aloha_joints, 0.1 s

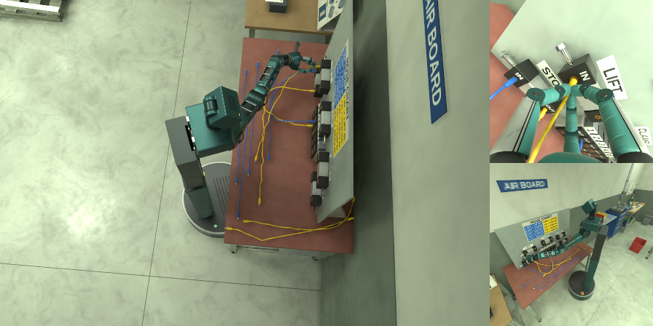R joints -47 53 41 -32 -45 118, 676 390 236, 89 -34 -31, -17 -86 47, 2, tips 0 -9 152, 6 3 150, -10 6 152. Torso joints 718. Base. Camera -69 -609 2122, 11 28 -95, 96 -28 3
[-0.815, 0.929, 0.713, -0.554, -0.777, 2.054, 0.01, 0.000, -0.009, 0.152, 0.006, 0.003, 0.150, -0.010, 0.006, 0.152, 0.718, 0.000, 0.000, 0.000]

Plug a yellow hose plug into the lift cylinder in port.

[-0.794, 0.948, 0.664, -0.561, -0.744, 2.057, 0.00, 0.000, -0.005, 0.149, 0.003, 0.001, 0.149, -0.002, 0.002, 0.149, 0.718, 0.000, 0.000, 0.000]
